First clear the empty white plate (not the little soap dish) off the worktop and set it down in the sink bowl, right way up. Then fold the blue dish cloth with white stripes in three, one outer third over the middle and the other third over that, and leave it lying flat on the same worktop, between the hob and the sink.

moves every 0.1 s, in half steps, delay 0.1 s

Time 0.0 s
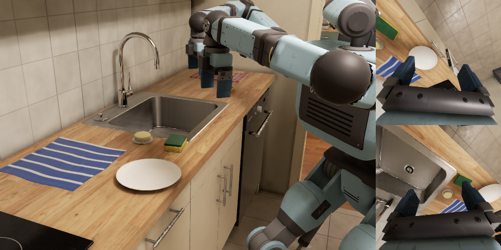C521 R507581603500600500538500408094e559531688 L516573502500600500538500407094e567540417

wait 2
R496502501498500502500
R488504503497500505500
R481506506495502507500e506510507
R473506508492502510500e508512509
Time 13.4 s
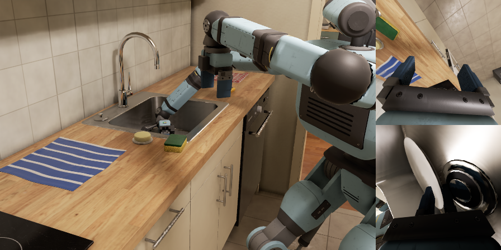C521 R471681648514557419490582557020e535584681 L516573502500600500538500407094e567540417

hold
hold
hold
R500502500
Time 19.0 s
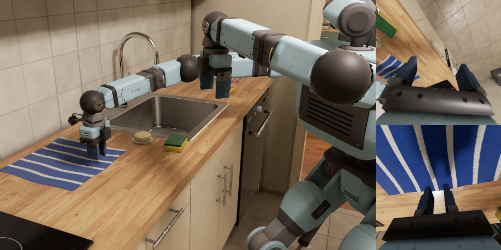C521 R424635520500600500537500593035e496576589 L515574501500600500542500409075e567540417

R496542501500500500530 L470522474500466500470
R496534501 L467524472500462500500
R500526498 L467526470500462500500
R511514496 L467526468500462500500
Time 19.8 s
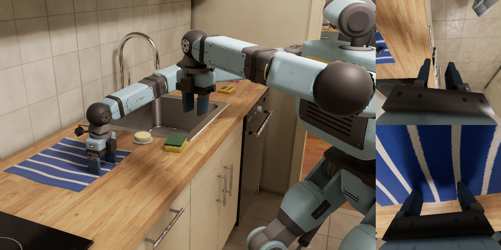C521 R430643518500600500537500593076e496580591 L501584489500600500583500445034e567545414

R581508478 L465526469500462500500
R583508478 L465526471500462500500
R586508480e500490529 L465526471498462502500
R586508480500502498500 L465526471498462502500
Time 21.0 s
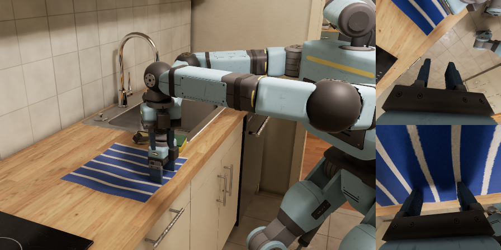C521 R479643506500600500539500592076e495576603 L479601469500600500596499528034e564554416

R502458500 L465526469500464500500
R471444498504500507500 L467524470498464502500
R440448497507500515500 L467524472498462502500
R415472496508500519500 L467526470500462500500
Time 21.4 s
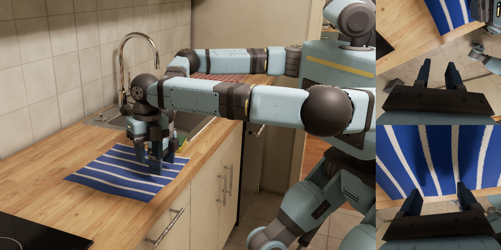C521 R476634506496600502539500592076e495573603 L472607462500600500584500554034e562557419

R397494496509502523500e500478461 L467528468500462500500
R390504495511502524500 L465528471500462500500e487510525
R390502495512502526500 L467526470500464500500e487510527
R390502495512500526500 L471528478500464500500
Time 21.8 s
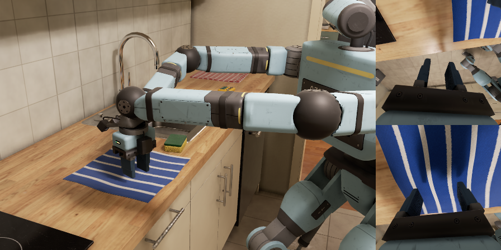C521 R454632504480598509540500592076e495568595 L464613455501600500565499576034e560561423

R390502495512500526500 L478538491498464500500
R390502493512502526500 L493548524498470502500
R390498495510502528500 L514556554500478502500
R394494494510500527500 L528556574500488500500
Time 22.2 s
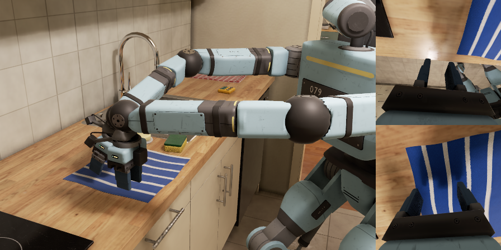C521 R430632503462591518541499591076e497569581 L461622457500600500544500590034e557565428

R401492495509500525500 L533550577
R419492495509500521500 L530540565
R442494496507500515500 L522528546
R471496498504500509500 L512514526
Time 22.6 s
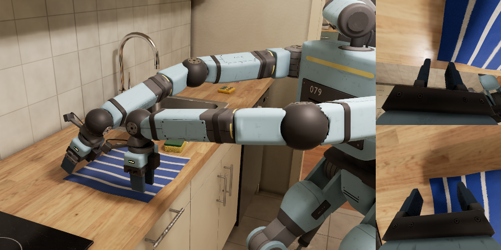C521 R410631502449583524541500591076e501574564 L468632472500600500541500591034e557569429

R492500500
hold
hold
hold
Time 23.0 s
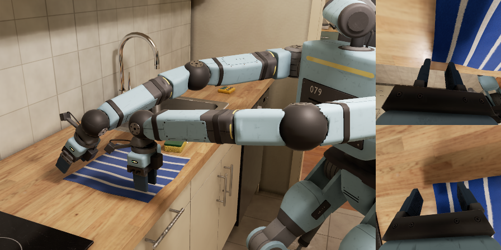C521 R408630502447581525541500591076e503575560 L469633474500600500541500591034e556570429

hold
R494516501502500508460 L496518501
R488534501505498513460 L492534502500498500500
R488544501507498513460 L492544502
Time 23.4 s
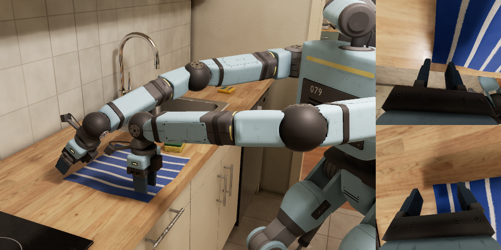C521 R407633502443579525541500591070e503576560 L468636474500600500541500591034e556570430

R492540500504500509475 L494542501
R498530498503500505500 L497532503
R500518500 L500518502
L500508500
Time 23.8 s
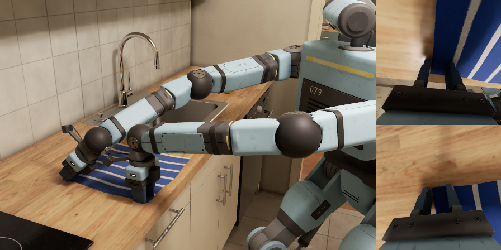C521 R406640502439574528541500591034e505582556 L467643475500600500541500591034e555576433

hold
hold
hold
hold
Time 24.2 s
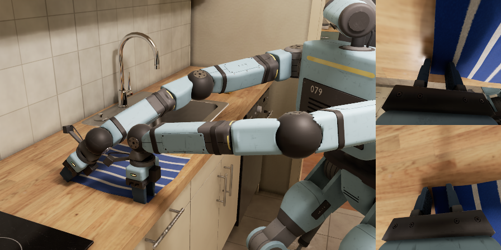C521 R406640502439574528541499591034e506583555 L467643475500600500541500591034e555576433

R498508500498500498466 L500508498500500500466
hold
hold
hold
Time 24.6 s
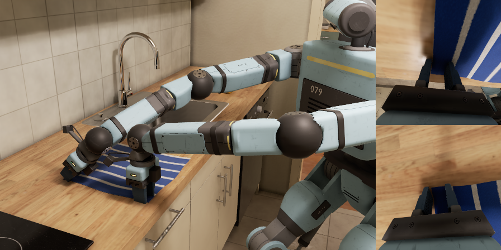C521 R406640502439574527541500591019e505582556 L467643475500600501541499591020e555576433

hold
hold
hold
hold
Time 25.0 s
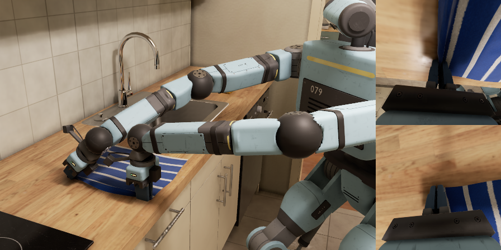C521 R406640502439574527541500591002e505582556 L467643475500600500541500591006e555576433

hold
R500488502496500501500 L500488502496500501500
R502466508492500500500 L502466508493500504500
R507448523487500499500 L508446519489500504500
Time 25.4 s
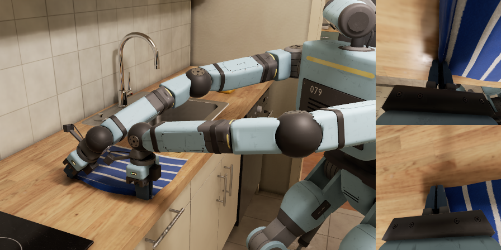C521 R406638502438574526541502591002e504581558 L467641475499600499541502591006e555575433

R515440534483500497500 L517440531487500505500
R520448545480498494500 L520448545487500507500
R522464553480498492500 L522462553489500504500
R525480558479498490500 L524478556489500504500
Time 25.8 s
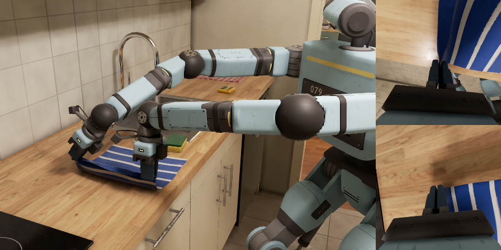C521 R410627510440579516540512591002e497570577 L471630483495599489540512591006e555566433

R528494564481496488500 L527490560487500505500
R528506564479496490500 L528506562487500505500
R525522560479496490500 L525520558487498505500
R521540551480496492500e505512581 L524538552487500507500
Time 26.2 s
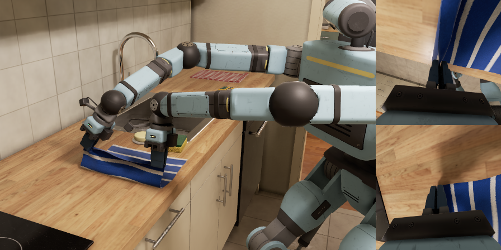C521 R415626524446584502539523589002e495566601 L476629496491597479540522589006e554561439

R517550541481498496500 L519548541487500507500
R512548528485498497500 L512546526489500504500
R508538517489498498500 L507538515491500504500
R502522508494500501500 L503522505
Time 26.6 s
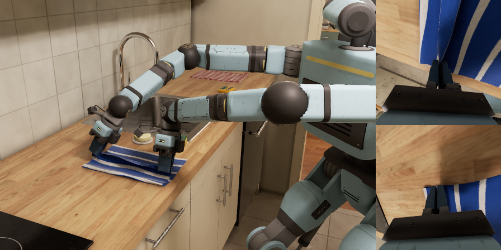C521 R419636532449586491538532586002e496570615 L480638504487595470538533586006e551563448

hold
L500498500
hold
R500500500500500500524 L500500500500500500520
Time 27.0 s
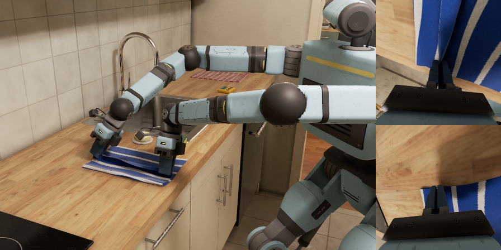C521 R419638532448585489538534586002e497571617 L480640504486594469538534586006e551564449

hold
hold
hold
hold
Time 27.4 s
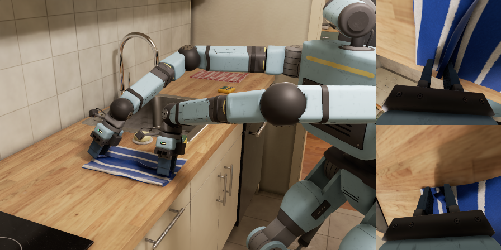C521 R419638532448585489538534586026e497571617 L480640504486594469538534586026e551564449

hold
hold
hold
hold
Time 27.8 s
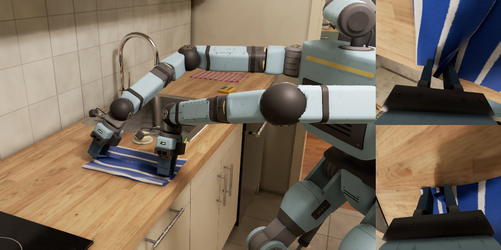C521 R419638532448585489538534586026e497571617 L480640504486594469538534586026e551564449

hold
hold
hold
hold
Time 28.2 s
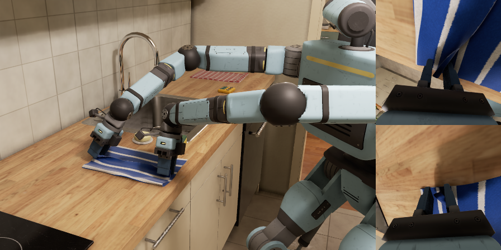C521 R419638532448585489538534586026e497571617 L480640504486594469538534586026e551564449

hold
hold
hold
hold
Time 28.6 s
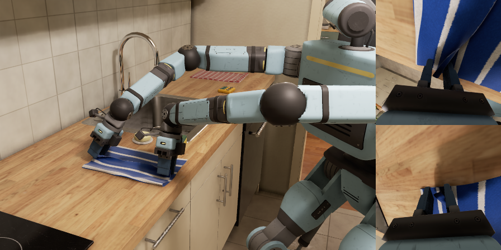C521 R419638532448585489538534586026e497571617 L480640504486594469538534586026e551564449

hold
hold
hold
hold
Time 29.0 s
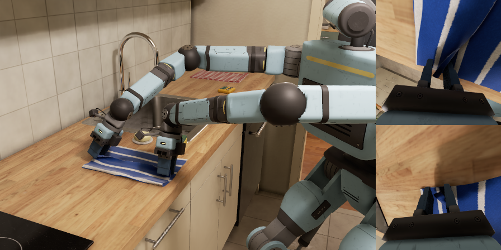C521 R419638532448585489538534586026e497571617 L480640504486594469538534586026e551564449

hold
hold
hold
hold
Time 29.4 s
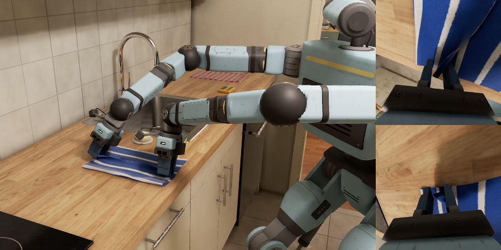C521 R419638532448585489538534586026e497571617 L480640504486594469538534586026e551564449

hold
hold
hold
hold
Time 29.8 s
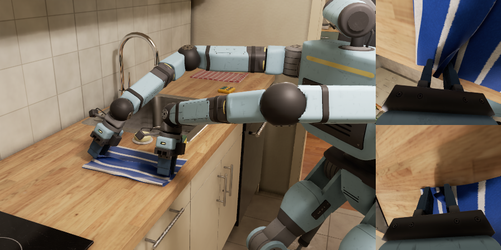C521 R419638532448585489538534586026e497571617 L480640504486594469538534586026e551564449

hold
R500500500
hold
hold
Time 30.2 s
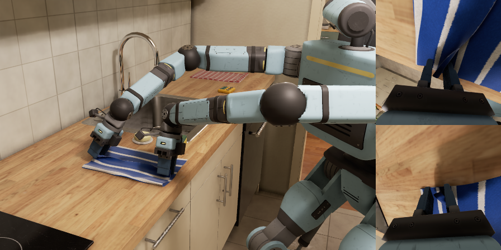C521 R419638532448585489538534586026e497571617 L480640504486594469538534586026e551564449

hold
hold
hold
hold
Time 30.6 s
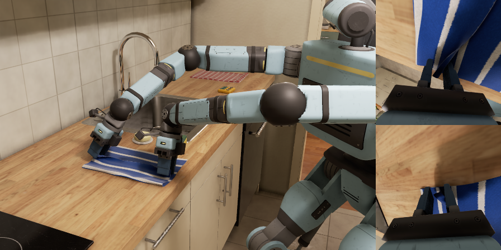C521 R419638532448585489538534586026e497571617 L480640504486594469538534586026e551564449

hold
hold
hold
hold
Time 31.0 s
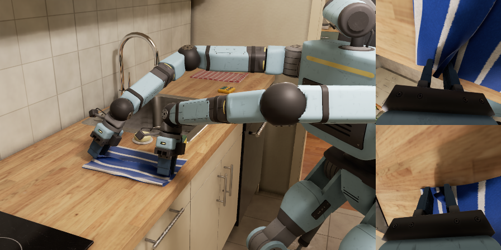C521 R419638532448585489538534586026e497571617 L480640504486594469538534586026e551564449

hold
hold
hold
hold
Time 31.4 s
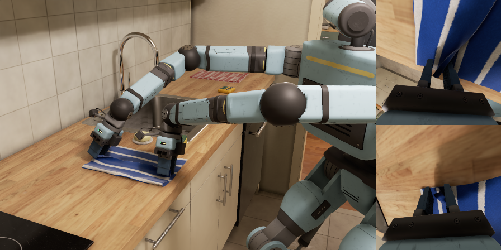C521 R419638532448585489538534586026e497571617 L480640504486594469538534586026e551564449

hold
hold
hold
hold
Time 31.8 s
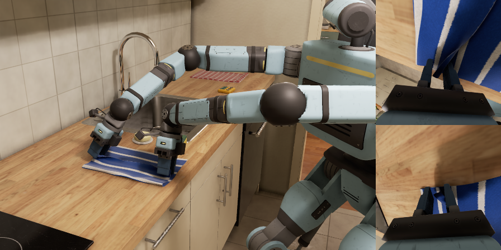C521 R419638532448585489538534586026e497571617 L480640504486594469538534586026e551564449

hold
R500500500500500498500
R503502503502498489500 L503502505505500497500
R504504509504496481500 L506502509513500495500
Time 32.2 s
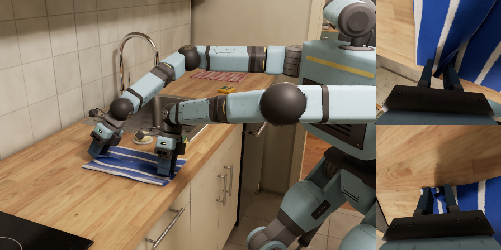C521 R419638532451587489539532586026e497572617 L480640505487595470538532586026e551565449

R505506513507496476500 L506502511515500493500
R507506513508494472500 L507502513515500493500
R509506512508494470500 L508502517519500492500
R507506515507496468500 L509502514519500492500
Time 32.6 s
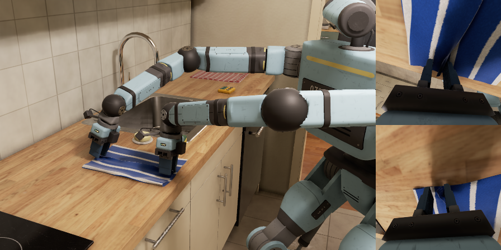C521 R420639535468594492540521589026e496572615 L482640507491598481540521589026e552566447

R507506515507496468500 L511504514519500492500
R509508514508494470500 L510508516519500492500
R512512516508496472500 L510508516517500492500
R509512514507498476500 L509510514515500493500
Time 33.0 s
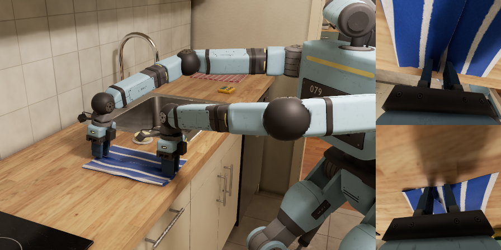C521 R422641538491600497540506591026e496574610 L484641511497600495540506591026e552570443

R506510511503500485500 L506508511
R504506507 L503504505
R503488505 L504486507500500500500
R504470511 L504470511
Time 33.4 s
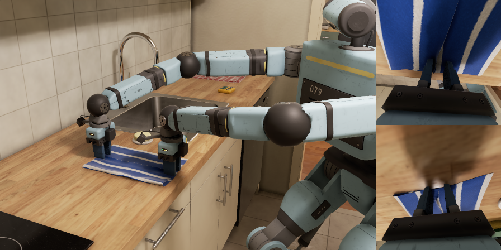C521 R424642540500600499540500591026e496576607 L485642513500600500540500591026e552573442

R515464532 L511466532
R524470554 L520470557
R529478567 L526476572
R531484569 L523482571
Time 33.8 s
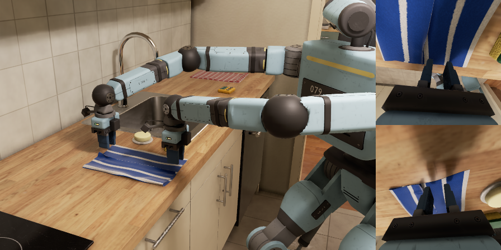C521 R427636549500600500541500591026e497572616 L488635522500600500541500591026e552570445

R527486558 L519488559
R521490542502500500500 L516490544
R511494522e509488523 L509494525
hold
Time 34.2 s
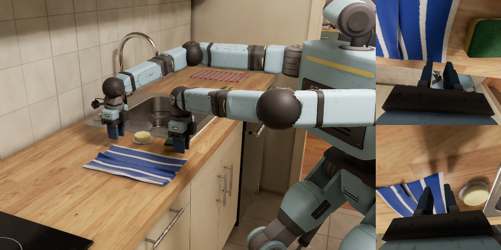C521 R433633560500600500541500591026e500570631 L492633533500600500540500591026e550568453

hold
hold
R500502500
hold
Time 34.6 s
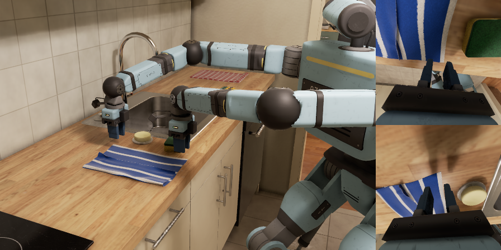C521 R433633560500600500541500591026e500569632 L492633534500600500541500591026e550568454

hold
R500502500
hold
hold
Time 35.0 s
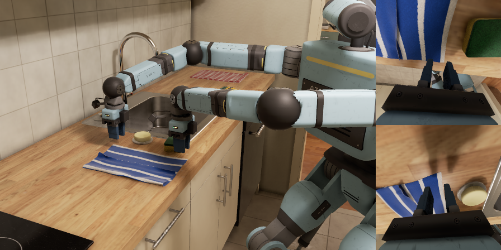C521 R433633560500600500541500591026e500569632 L492633533500600500540500591026e550568454

hold
R496516501500500500508 L497518505500500500508
R493534504 L493534508
R493544504500502500500 L493544508500502500500
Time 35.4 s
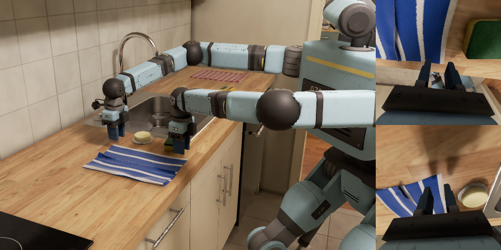C521 R432635560500600500541500591026e500569631 L492635534500600500541500591034e550569455

R495542503 L495542503
R498532500 L498532502
R500518500 L500518500
L500508500
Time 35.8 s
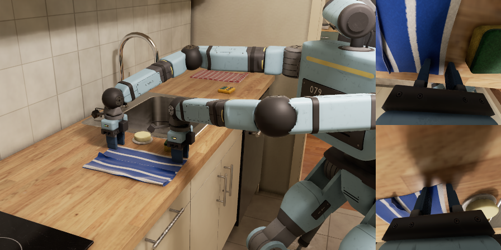C521 R431643561500600500541500591034e500573630 L491643535500600500541500591034e550574457

L500506500
hold
hold
R500508500500500498466 L500506500502500500466
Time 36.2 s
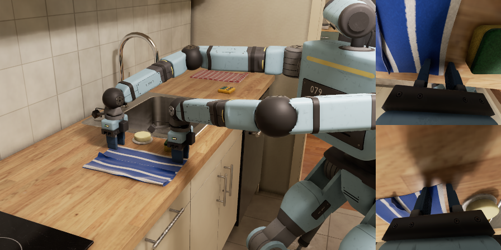C521 R431643561499600500541500591034e500574630 L491643535500600500541500591034e550574457

hold
hold
R499508504502500500500
hold
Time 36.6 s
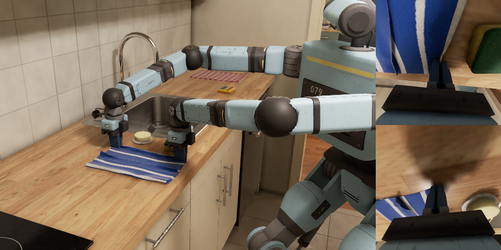C521 R431643561500600500541501591002e500574630 L491643535499600500541500591003e550574457

hold
L500508500500500498500
hold
hold
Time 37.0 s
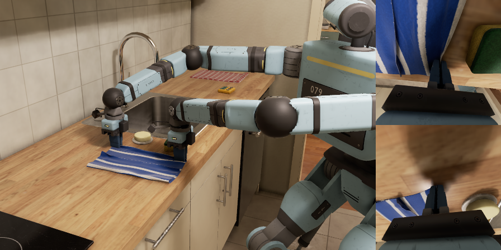C521 R431643561500600500541500591002e500574630 L491643535500600500541500591003e550574457

R498486498504500499500 L497486497503500497500
R494466493510500498500 L496464491507500496500
R490448480512500497500 L491446479511500494500
R485440468514500499500 L487440468513500493500
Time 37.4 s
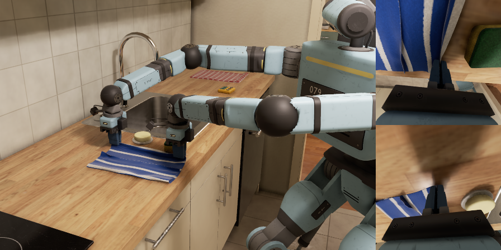C521 R430637559501600505541495591002e499571626 L490636533502600505541495591002e550572453

R479448460517498503500 L481448457513500495500
R475460452517498504500 L475462448511500496500
R472476447517498504500 L473476440513500493500
R469486443520498506500 L472488436513500493500
